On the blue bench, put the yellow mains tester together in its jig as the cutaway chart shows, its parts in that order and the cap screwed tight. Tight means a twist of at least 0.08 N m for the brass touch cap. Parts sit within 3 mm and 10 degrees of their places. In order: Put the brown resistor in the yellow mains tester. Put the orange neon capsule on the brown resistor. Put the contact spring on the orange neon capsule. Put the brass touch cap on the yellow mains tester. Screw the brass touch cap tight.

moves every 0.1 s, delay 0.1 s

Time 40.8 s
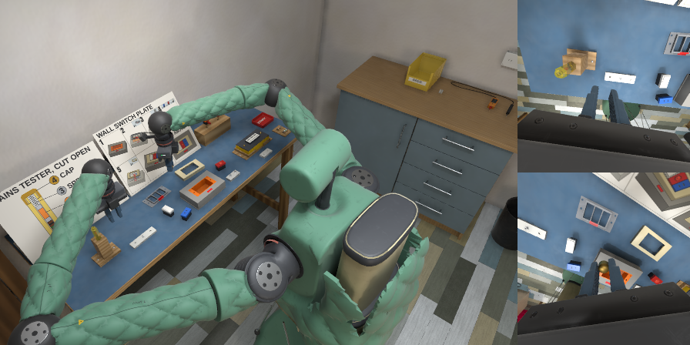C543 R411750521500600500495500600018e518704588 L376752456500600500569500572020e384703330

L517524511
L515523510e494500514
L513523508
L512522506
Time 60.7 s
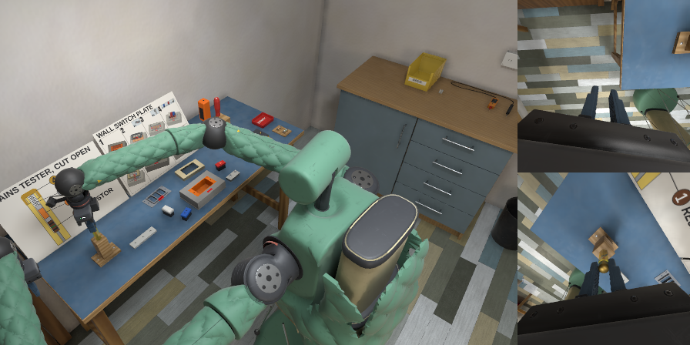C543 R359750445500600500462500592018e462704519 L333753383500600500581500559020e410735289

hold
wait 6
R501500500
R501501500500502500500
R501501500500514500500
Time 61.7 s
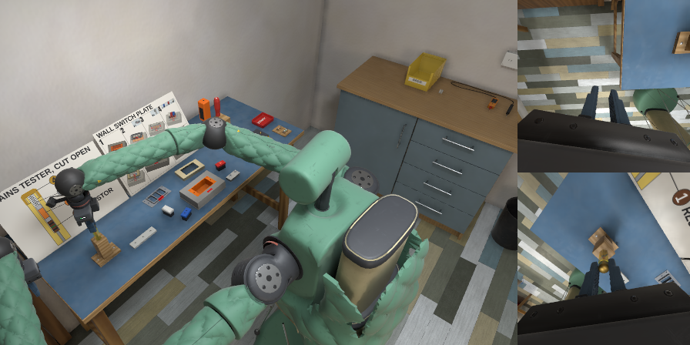C543 R359750445500600500462500592018e462704519 L333753383500600500581500559020e410735289

R501501500500527500500e496499490
R501501500500534500500
R501501500500535500500
R502501500500534500500
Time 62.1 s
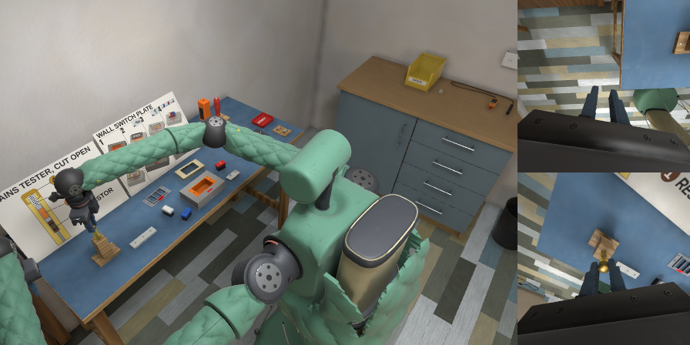C543 R359750445500600500495500600018e462702519 L333753383500600500581500559020e410735289

R502501500500535500500
R501501500500535501500
R501501500500535501500
R502501500500535500500
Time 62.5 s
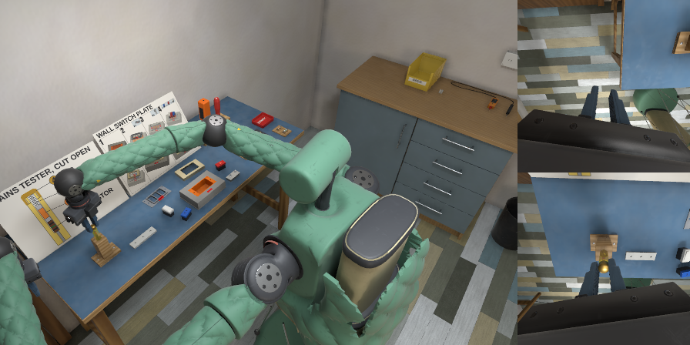C543 R359751445500600500545500589018e463700518 L333754383500600500581500559020e410735289

R502501500500535500500
R502500500500535500500
R502500500500533500500
R502500500500521500500
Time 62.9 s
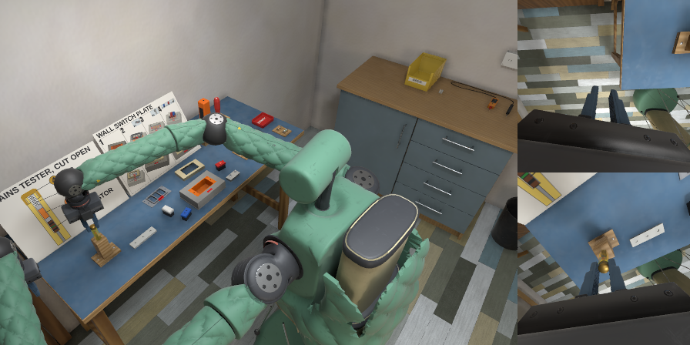C543 R359751445500600500584500555018e463698518 L333754383500600500581500559020e410735289

hold
hold
hold
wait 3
R501500500500508500500
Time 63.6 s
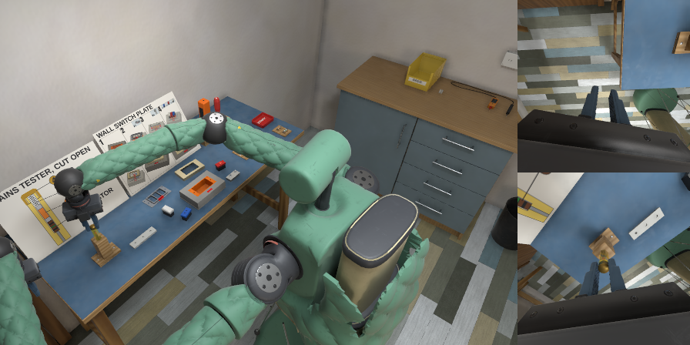C543 R359751445500600500592500539018e463697518 L333753383500600500581500559020e410735289

R501501500500517501500
R502501499500520501500
R502501500500520500500
R501501500500519500500
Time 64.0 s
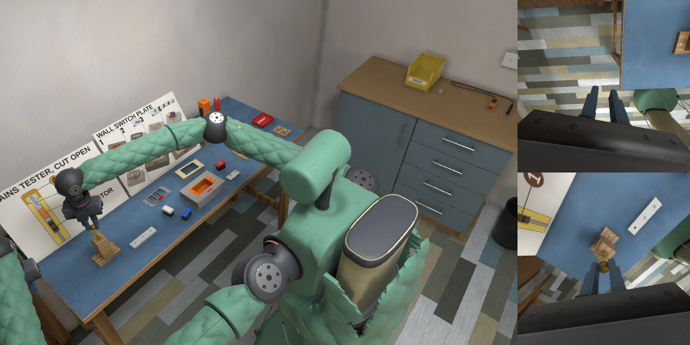C543 R359751445499600500598501520018e464696518 L334753383500600500581500559020e410735289

R501501500500519500500
R502501500500520500500e497500490
R502501500500520501500
R502501500500519501500
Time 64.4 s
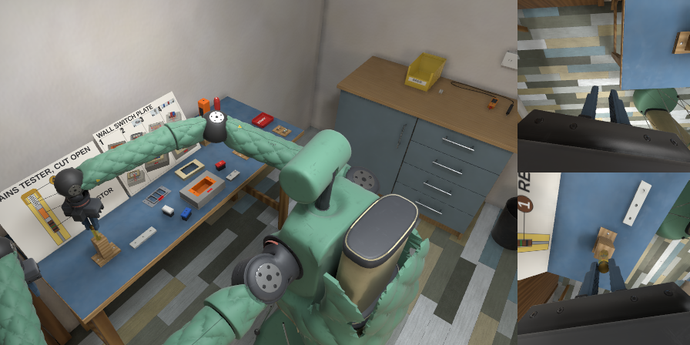C543 R359751445500600500600500491018e464695517 L333754383500600500581500559020e410735289

R502501500500519500500
R501501500500520500500
R501501499500520500500
R501501500500520500500
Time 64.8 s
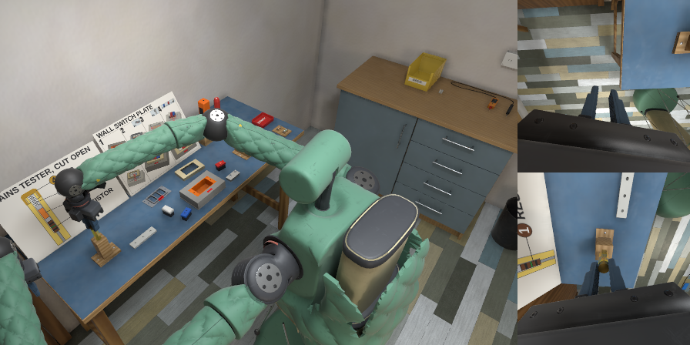C543 R359751445499600500593501462018e464693516 L333753383500600500581500559020e410735289

R501501500500520501500
R502501500500519501500
R502501500500520500500
R501501500500520500500
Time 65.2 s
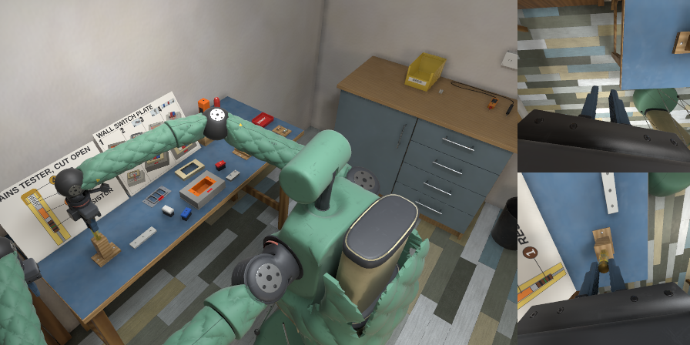C543 R359751445499600500578501438018e465691516 L333753383500600500581500559020e410735289

R501501500500519500500
R502501500500520500500
R501502500500520501500
R501501500500519501500
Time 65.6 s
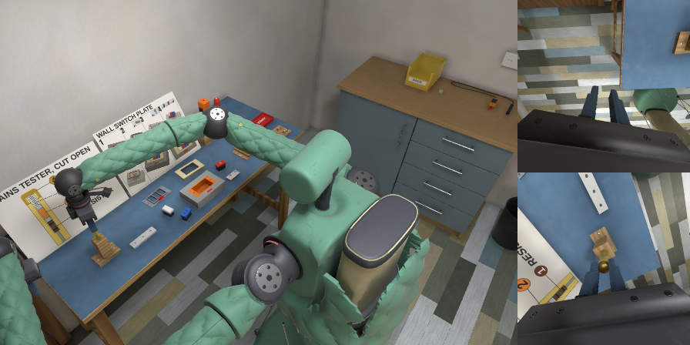C543 R359751445500600500556500417018e465689515 L333753383500600500581500559020e410735289

R501501500500519500500
R501501500500520500500
R501501500500520500500
R501501500500520500500
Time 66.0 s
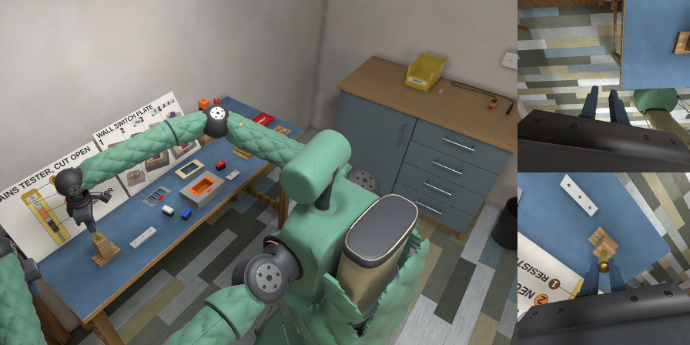C543 R359751445500600500530500405018e466688515 L333753383500600500581500559020e410735289

R501501500501520500500
R502501500501520501500
R502501500500520501500
R501501500500519500500
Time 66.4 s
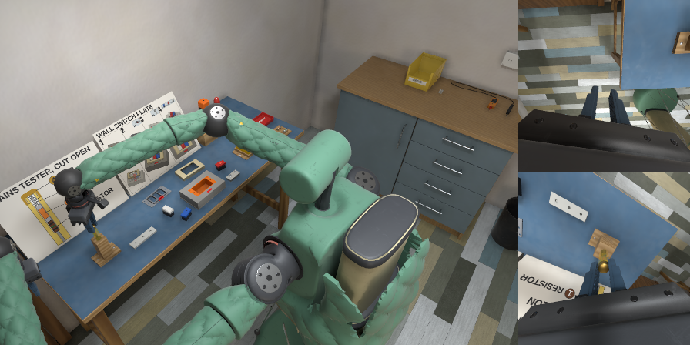C543 R359751445500600501501501400018e466685513 L333753383500600500581500559020e410735289

R501501500500519500500e496501488
R501501500500520500500
R501501500500518500500
R501501500500511500500
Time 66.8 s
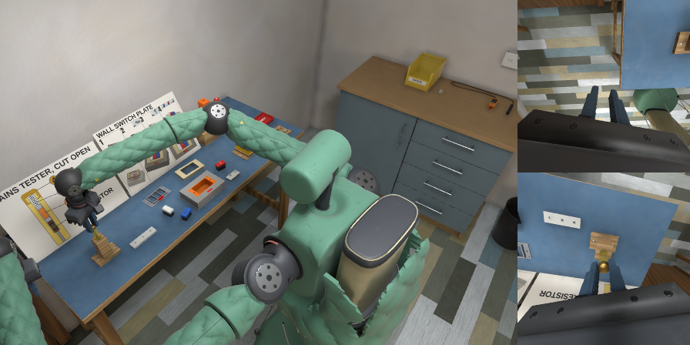C543 R359751445500600501472501404018e467683512 L333753383500600500581500559020e410735289

hold
R501501501500501501500
hold
hold
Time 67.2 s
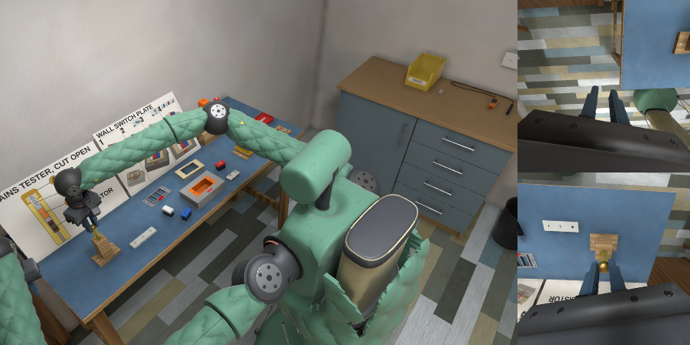C543 R359751445500600501462501407018e467682512 L333753383500600500581500559020e410735289

R501501500
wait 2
R502501500500508500500
R502501500500517500500
R502501500500524500500
